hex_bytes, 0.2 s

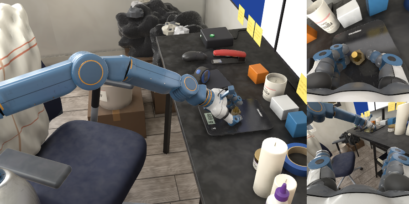R -102 625 378, 31 7 95, 88 35 -31, 115, tips 0 -72 116, 15 70 117, -15 70 117. L 245 716 885, 82 56 14, 0 26 -97, 34, tips 0 29 115, 15 -27 117, -15 -29 118. Camera 759, -3 60 80, 100 4 0

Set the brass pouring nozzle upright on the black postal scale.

8008008008008008000008008008008008008008008008008437E47728008008009448008468028007D27FD8067E47FF
